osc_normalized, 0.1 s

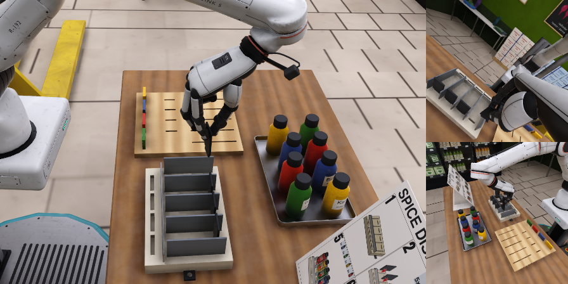R 568 -63 1016, -6 -1 -100, -97 -22 6, 0, tips 21 54 176, 35 74 178, 9 75 177, -15 60 80, -31 60 72. Base. Camera 534 -839 1644, 5 76 -65, 100 -1 6

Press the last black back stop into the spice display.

[0.014, -0.030, -0.051, 0.005, 0.009, -0.024, 1.00, 0.000, 0.000, 0.000, 0.000, 0.000, 0.000, 0.000, 0.000, 0.000, 0.000, 0.000, 0.000, 0.000, 0.000, 0.000, 0.000, 0.000, 0.000]
